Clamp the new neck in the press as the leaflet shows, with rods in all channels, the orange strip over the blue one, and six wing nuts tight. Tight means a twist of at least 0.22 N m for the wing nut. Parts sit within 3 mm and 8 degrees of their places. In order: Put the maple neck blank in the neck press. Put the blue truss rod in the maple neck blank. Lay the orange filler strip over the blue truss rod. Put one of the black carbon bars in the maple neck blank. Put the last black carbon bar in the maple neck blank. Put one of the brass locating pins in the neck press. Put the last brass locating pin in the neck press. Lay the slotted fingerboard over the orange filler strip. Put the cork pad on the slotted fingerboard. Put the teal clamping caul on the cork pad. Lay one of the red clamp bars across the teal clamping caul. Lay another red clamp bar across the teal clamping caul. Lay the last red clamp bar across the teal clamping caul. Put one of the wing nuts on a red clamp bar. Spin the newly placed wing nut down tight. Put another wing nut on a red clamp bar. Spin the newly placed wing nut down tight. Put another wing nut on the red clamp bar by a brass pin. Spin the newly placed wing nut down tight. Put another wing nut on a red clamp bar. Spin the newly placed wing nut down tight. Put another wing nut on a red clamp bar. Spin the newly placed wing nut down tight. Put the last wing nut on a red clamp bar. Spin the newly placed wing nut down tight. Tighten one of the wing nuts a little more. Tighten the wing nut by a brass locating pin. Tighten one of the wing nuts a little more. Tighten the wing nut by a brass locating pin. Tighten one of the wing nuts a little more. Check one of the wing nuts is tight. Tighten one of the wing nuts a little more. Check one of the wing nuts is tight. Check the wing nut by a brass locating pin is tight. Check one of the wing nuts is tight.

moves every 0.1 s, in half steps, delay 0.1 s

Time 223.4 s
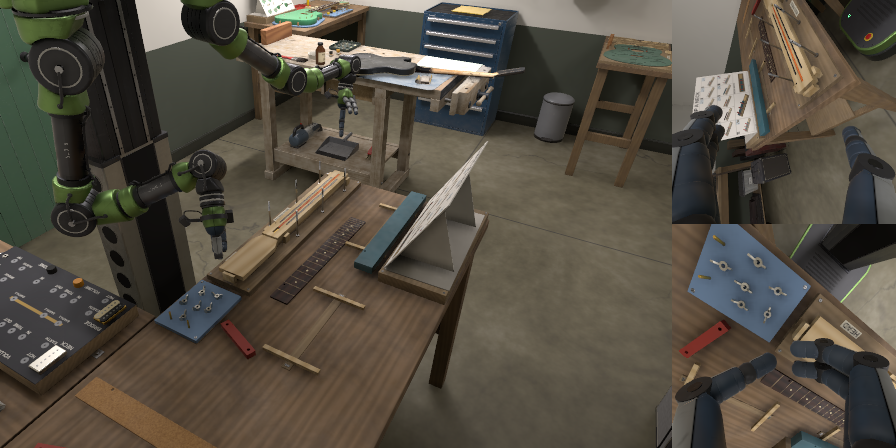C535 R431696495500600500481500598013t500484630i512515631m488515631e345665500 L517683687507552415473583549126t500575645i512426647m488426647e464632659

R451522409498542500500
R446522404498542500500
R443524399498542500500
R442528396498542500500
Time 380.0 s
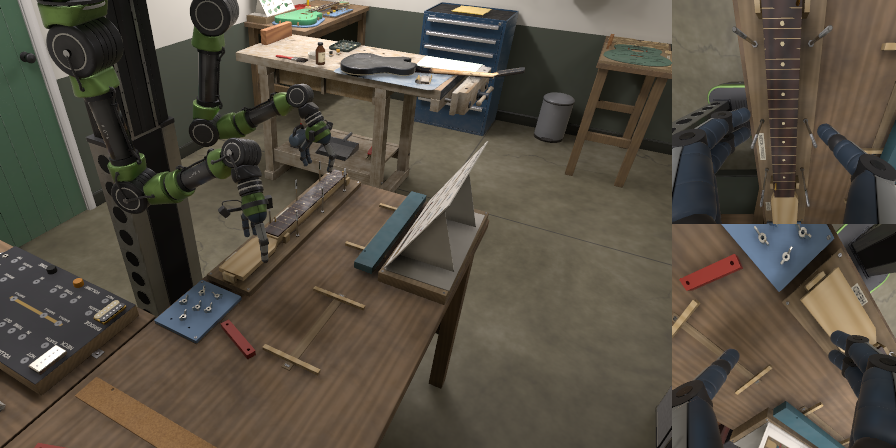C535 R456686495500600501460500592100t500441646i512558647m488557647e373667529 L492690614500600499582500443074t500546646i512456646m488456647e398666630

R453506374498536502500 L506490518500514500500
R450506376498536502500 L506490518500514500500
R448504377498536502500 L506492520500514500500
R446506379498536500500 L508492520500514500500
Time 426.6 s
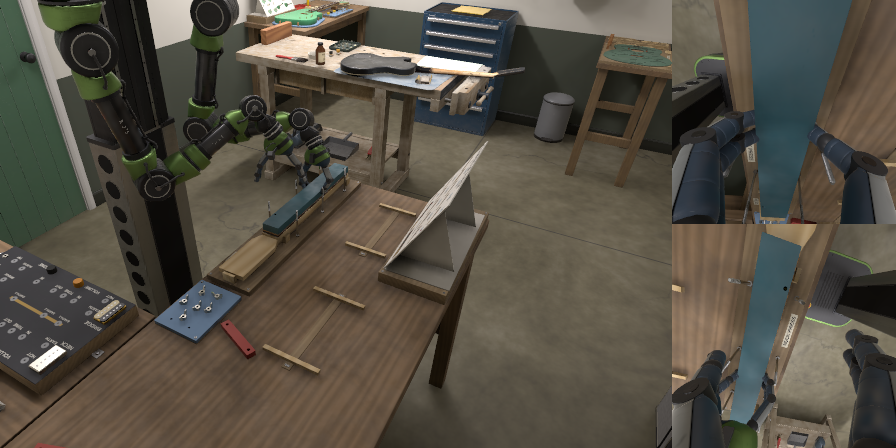C535 R463685581500600500401500512126t500425645i512574646m488574646e379666542 L489709607491598484588500452045t500531644i512469645m488469646e393665630

L496498501
hold
hold
L496500501
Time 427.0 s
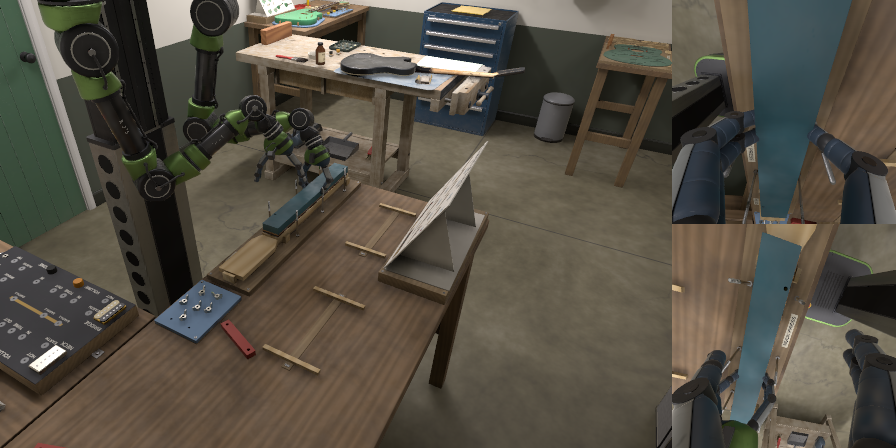C535 R464685581500600500401500512126t500425645i512574646m488574646e379666542 L489709607491598484588501452045t500531644i512469646m488469646e392665630

hold
hold
L498496500
hold
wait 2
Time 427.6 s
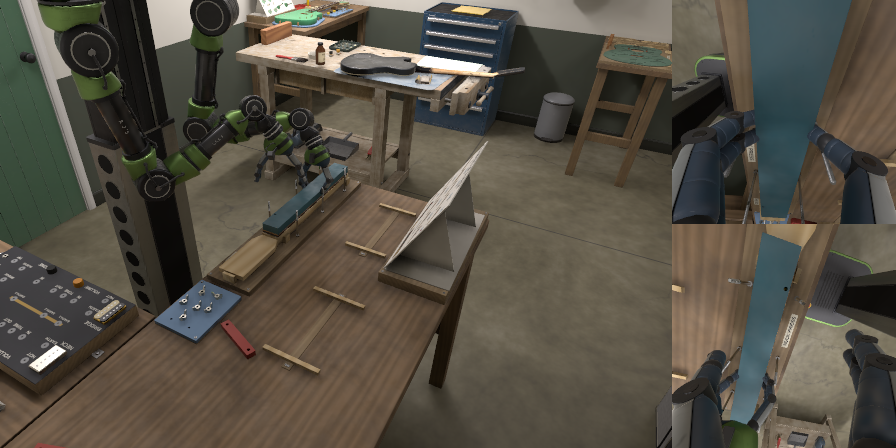C535 R463685581500600500401500512126t500425645i512574646m488574646e379666542 L489709607491598485588501452045t500531644i512469646m488469646e393665630

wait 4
L496498499t500474492i500521495m500521495
Lt500491498i500507499m500507499
Lt500501500i500499500m500499500
Lt500502500i500498500m500498500
Lt500503500i500497500m500497500
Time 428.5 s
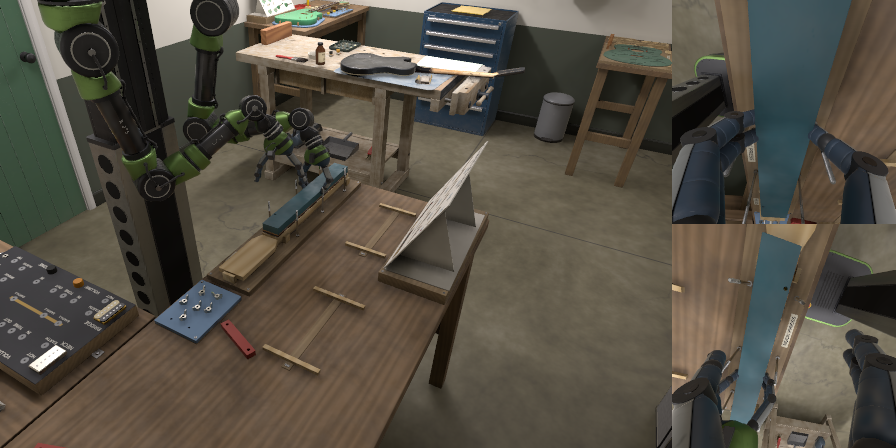C535 R463685581500600500401500511126t500425645i512574646m488574646e379666542 L489709607491598484588501452049t500533644i512468646m488468646e392665630

Lt500503500i500496500m500496500
Lt500511500i500490500m500490500
Lt500511501
Lt500508501
hold
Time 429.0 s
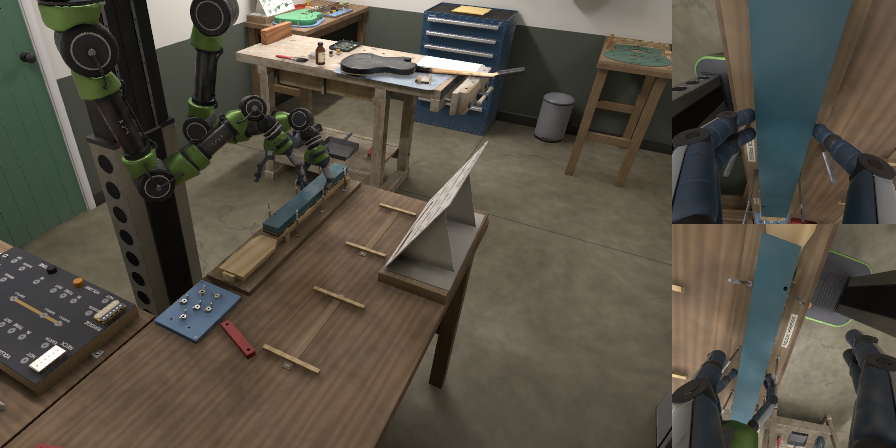C535 R463685581500600500401500512126t500425645i512574646m488574646e379666542 L488709607491598484588500452065t500542645i512460646m488460646e392665630

Lm500498500
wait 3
R509496498508512500500t500509500i500491500m500491500 L498490502
R522496495518526500500t500513500i500487500m500487500 L499478504
R541494489531544499500t500512500i500488500m500488500 L501460506
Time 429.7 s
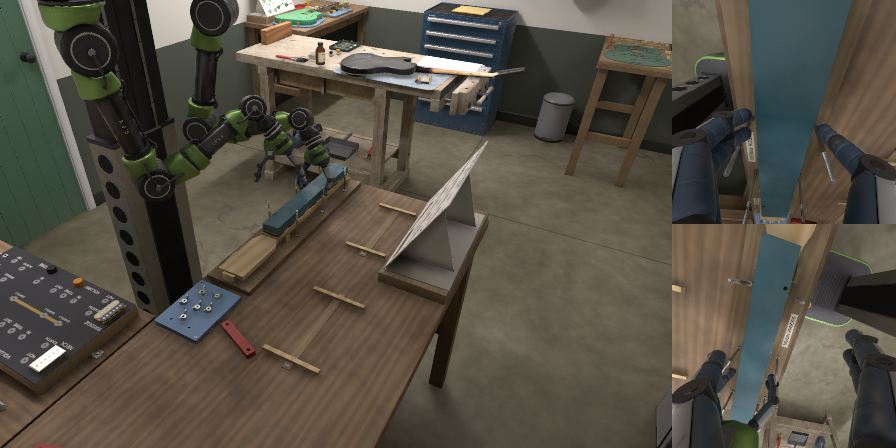C535 R464685581500600501401500513126t500427645i512572647m488572647e379666542 L488709607491598484588500452072t500545645i512457646m488456646e392665630

R556492480539558499500t500511500i500489500m500489500 L504444511
R571488469548570499500t500512500i500488500m500488500 L505434513505500497500
R581484459552578497500t500512500i500488500m500488500 L506428518507500495500
R592478449554582498500t500511500i500488500m500488500 L510426521512500494500
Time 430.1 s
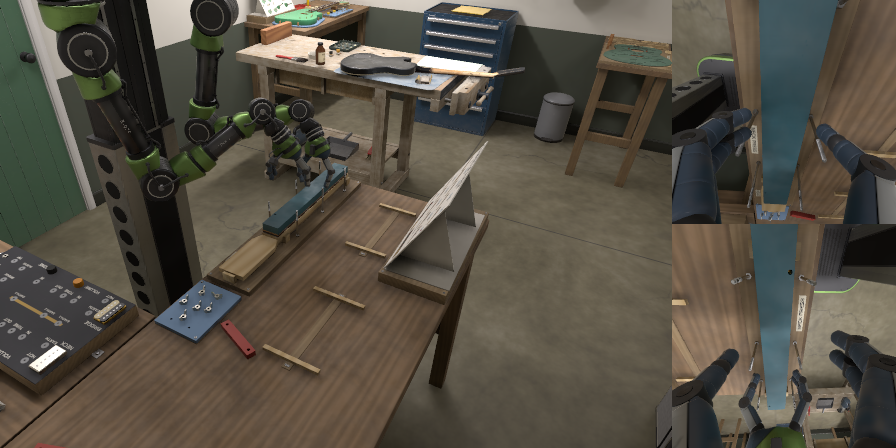C535 R472684579504598521409495541097t500442646i512557647m488556647e383665541 L489701609492598485588500452072t500545645i512457646m488456646e394665630

R598474440554584496500t500512500i500488500m500488500 L512426527514500493500
R601470427554584496500t500512500i500488500m500488500 L516436538514500493500
R601468416553586494500t500501500i500499500m500499500 L517446551510498494500
R598464401553586494500t500505500i500496500m500496500 L516456563507498495500
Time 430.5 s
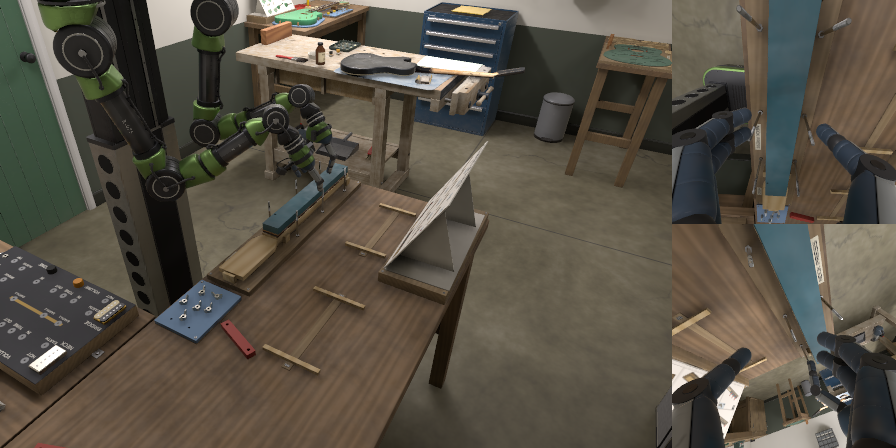C535 R489680570521587545438477574069t500457646i512542647m488542647e390663539 L492689614495600492588500452072t500545645i512457646m488456646e398666629

R595462390553586492500i500497500m500497500 L515464569507498497500
R588458374551586491500i500497500m500497500 L512470573
R582458365551586491500t500509498i500493499m500493499 L510474574504498499500
R575456353549586491500t500502500i500499500m500499500 L507476576504498499500
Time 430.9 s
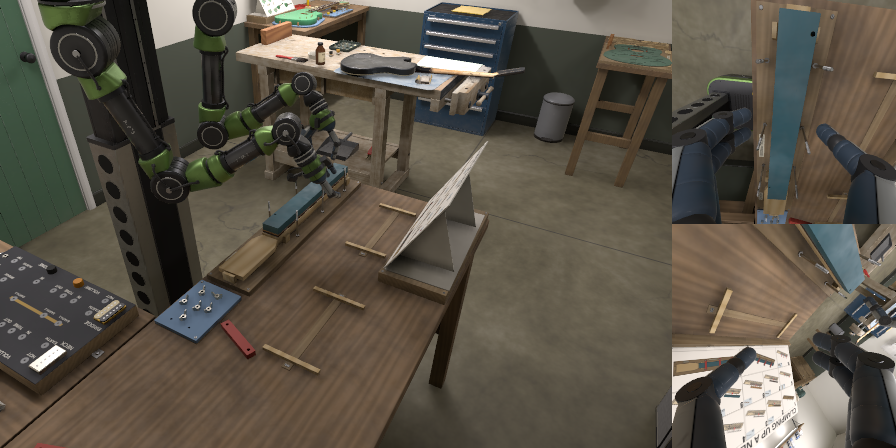C535 R507673553549570552477453585061t500461646i512539647m488539647e396661534 L495683625497600495588500453072t500545645i512457646m488456646e404667627

R569456343549588491500t500507499i500494499m500494499 L505480575505498497500
R560458329550588489500t500498500i500500501m500500501 L503482577
R550458318550588489500t500498500 L503484579504498499500
R531462308548588488500i500501500m500502500 L503484579504498499500
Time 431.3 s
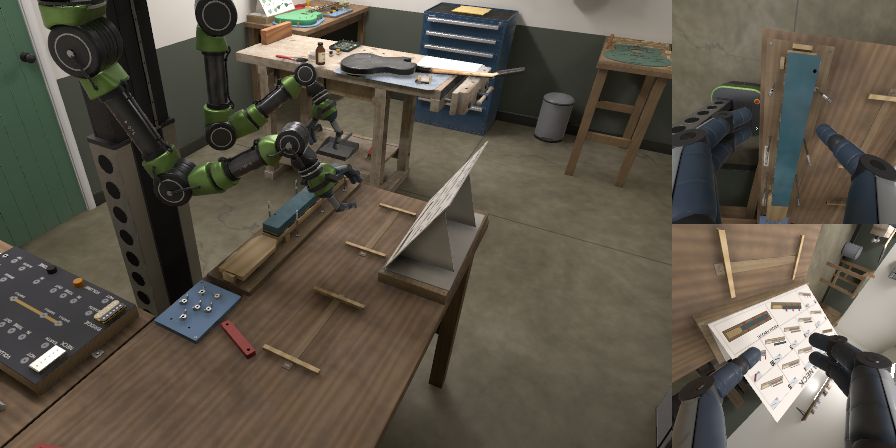C535 R520666527576553538514429569051t500466645i512535646m488534646e402659527 L496680638499600497589500454072t500545645i512457646m488456646e409667627

R516464303548588488500 L505486579506498499500
R501468299546588486500 L505486579507498497500
R491470297546588486500 L503484579505496497500
R477474294546588486500 L501484578502494498500
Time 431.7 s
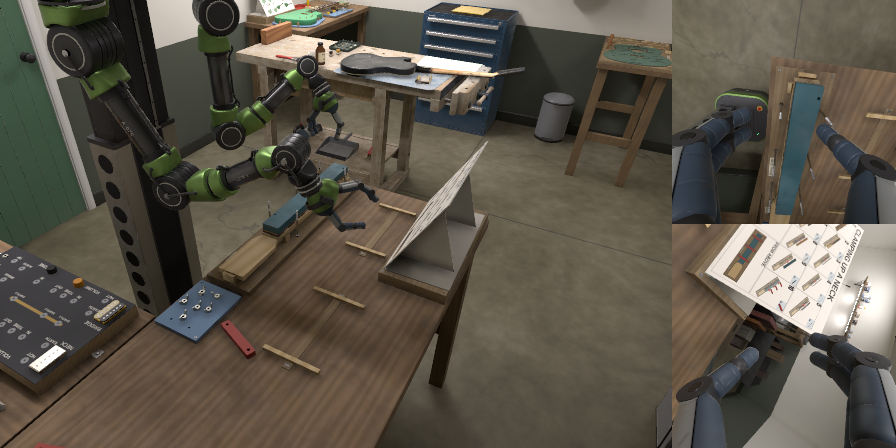C535 R525660494591540509536413533056t500463645i512535646m488536646e405657519 L497677651500600499589500455072t500545645i512457646m488456646e415668629

R463478293546588486500 L498486580502490500500
R446484295546588486500 L496486579502488500500
R431488300546586486500 L494486579502486500500
R415492306545586484500 L494484579502486500500
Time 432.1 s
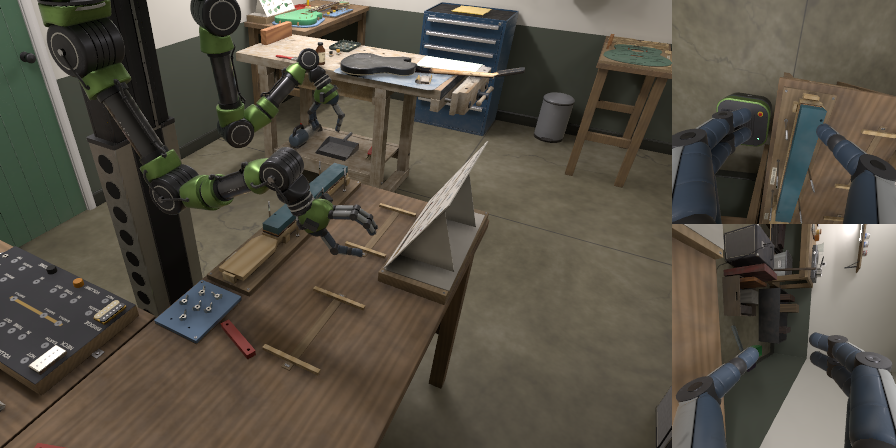C535 R521656459589536472534407490056t500463645i512535646m488536646e406654509 L498675664500600500591500459072t500545645i512457646m488456646e421667632

R403492312545586484500 L492486578500486500500
R392494317545588484500 L490488578500486500500
R383494321545588482500 L488488577500486500500
R370500331545588482500 L485488576502488500500
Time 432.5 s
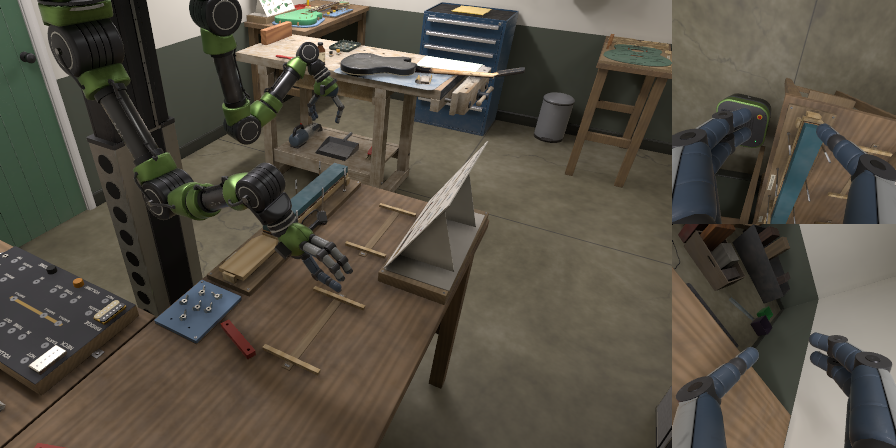C535 R506655426571540442511412453056t500463645i512535646m488536646e405651499 L497673677500600500594500467072t500545645i512457646m488456646e426667638

R362504341546588480500 L481488576502488500500
R352512357546588480500 L478490577502486500500
R347516373546588480500 L478490577500486500500
R338514391546586480500 L478490577500486500500
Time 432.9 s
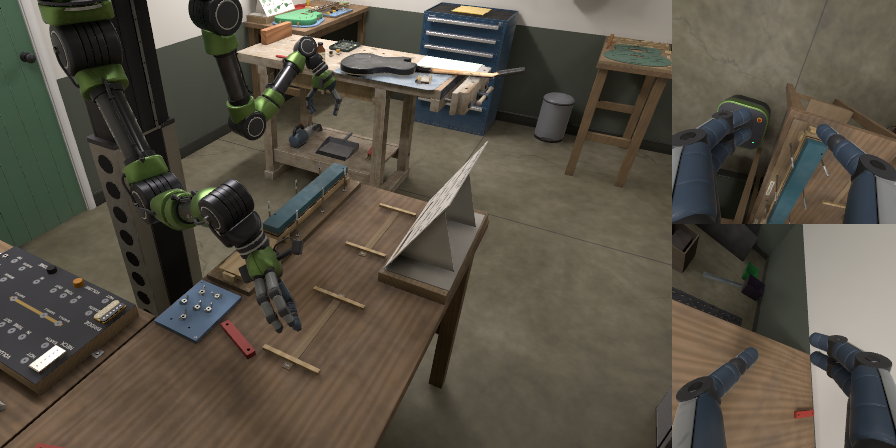C535 R483656398541552425473429435056t500463645i512535646m488536646e402647488 L494671690500600500597500474072t500545645i512457646m488456646e429665643

R333508404546586478500 L476490577500486500500
R328508418546586478500 L472492576502486500500
R328508428547586476500 L469492575502486500500
R329508438547586476500 L467492572502486500500
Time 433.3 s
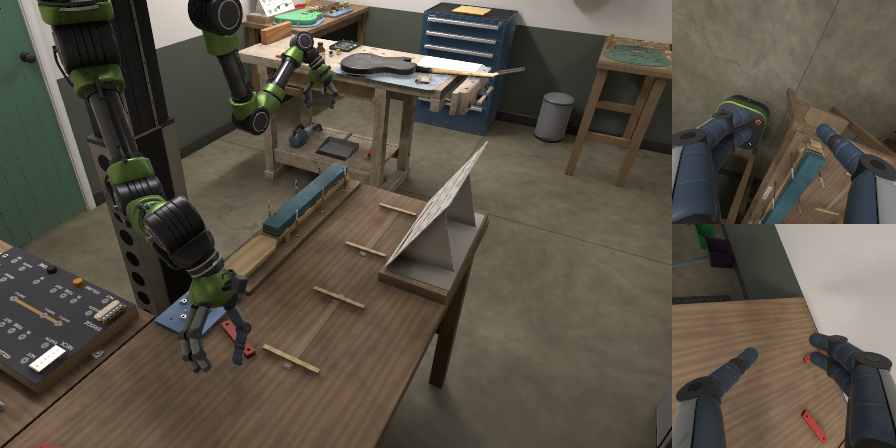C535 R455659380511569429434452443056t500463645i512535646m488536646e395644478 L491670703500600500598500482072t500545645i512457646m488456646e431664650

R332508447547586474500 L465492572500486500500
R335504458545586473500 L463492572500486500500
R339500467546586471500 L459492573500488500500
R345494477546584471500 L455492572502488500500
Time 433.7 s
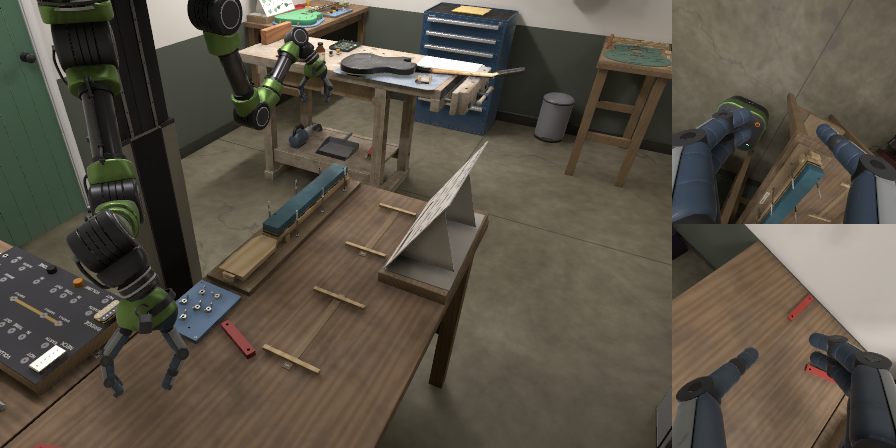C535 R427661371492586450407476474056t500463645i512535646m488536646e386640469 L485669715500600500600500490072t500545645i512457646m488456646e432662656

R352490485546584469500 L453494569502488500500
R363486491544580471500 L454496565502488500500
R376484496541574472500 L458498558500488500500
R397482501534560475500 L462498549500490500500
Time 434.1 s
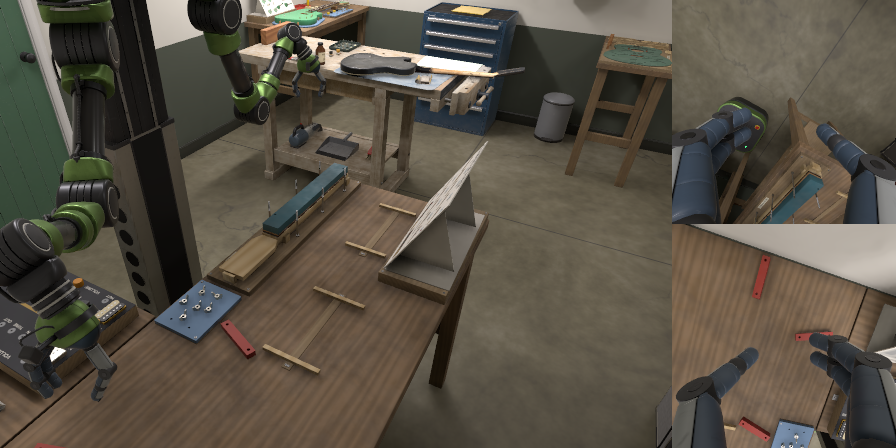C535 R402660368490597480402494517056t500463645i512535646m488536646e375635462 L478668726500600500600500497072t500545645i512457646m488456646e431660662

R421484505527548480500 L471498538500492500500
R452488505515530487500 L480498524
L491500512
R491496502
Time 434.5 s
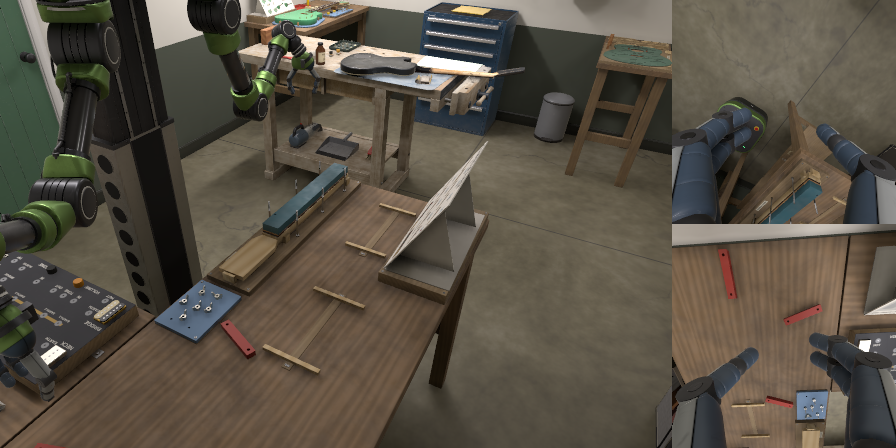C535 R387658369500600499411500546056t500463645i512535646m488536646e367632458 L473667733500600500600500502072t500545645i512457646m488456646e430659666

hold
hold
hold
R497498503
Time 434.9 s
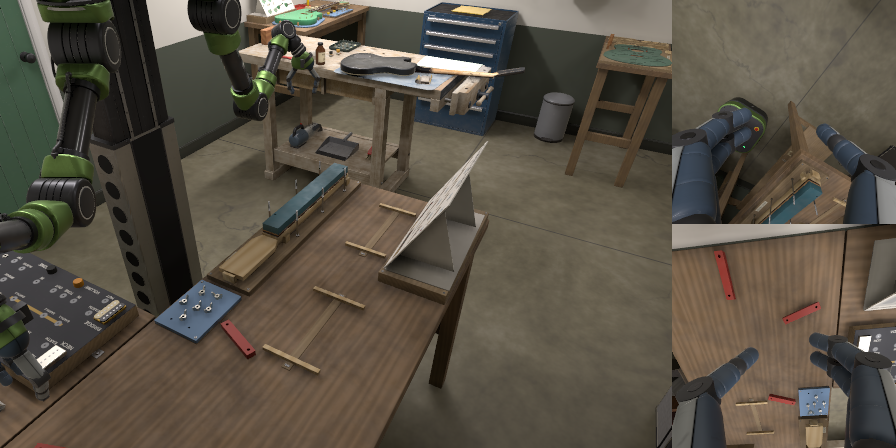C535 R387658369500600500412501548056t500463645i512535646m488536646e367632458 L473668734500600500600500503072t500545645i512457646m488456646e429659666

hold
L499502504
R500498502
hold
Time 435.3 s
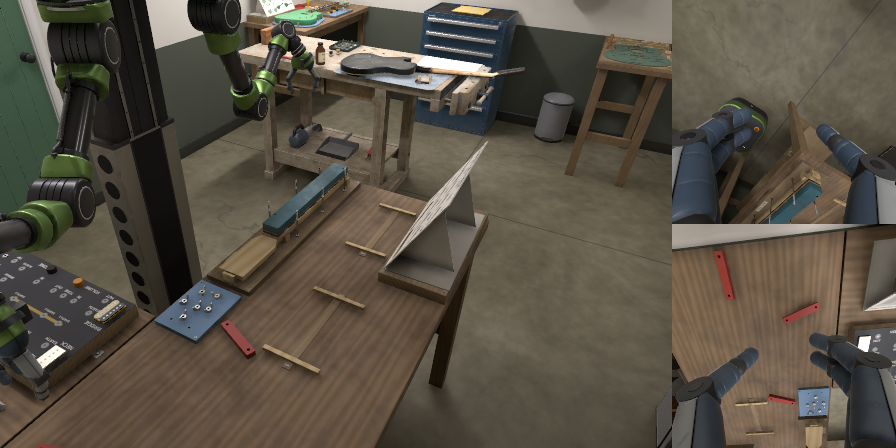C535 R386658369500600499412501548056t500463645i512535646m488536646e367632458 L472668734500600500600500503072t500545645i512457646m488456646e429659666

L499500504
hold
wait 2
L498500502 B503499500
B513495500
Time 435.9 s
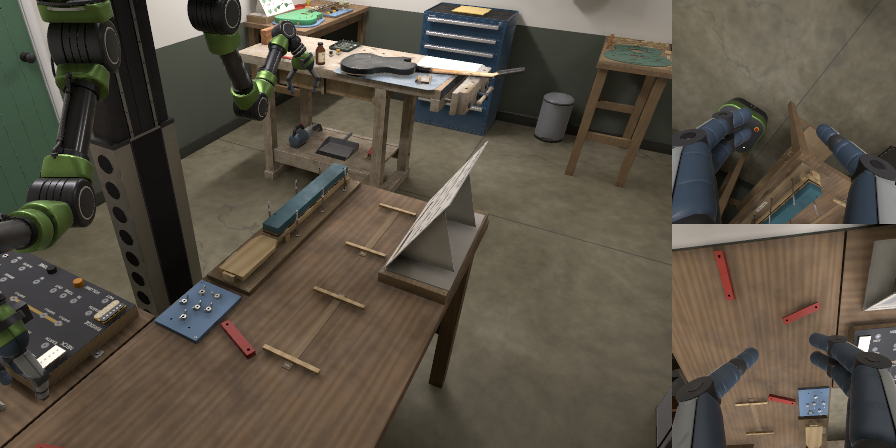C535 R386658369500600499412501548056t500463645i512535646m488536646e367632458 L473668734500600500600500503072t500545645i512457646m488456646e430659666

B526489500
B538484500
B546481499
B550480499
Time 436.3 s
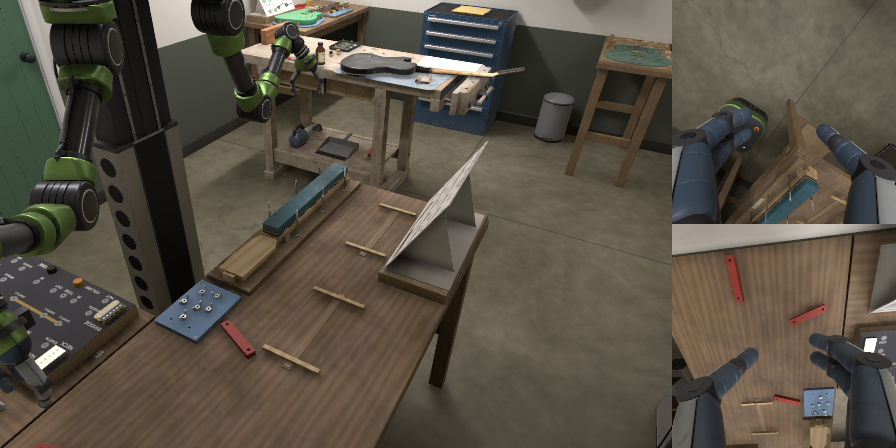C535 R392656362501600499412501548056t500463645i512535646m488536646e373632450 L478668727500600500600500503072t500545645i512457646m488456646e436659658

B549480500
B544482500
B535485499
B524490499
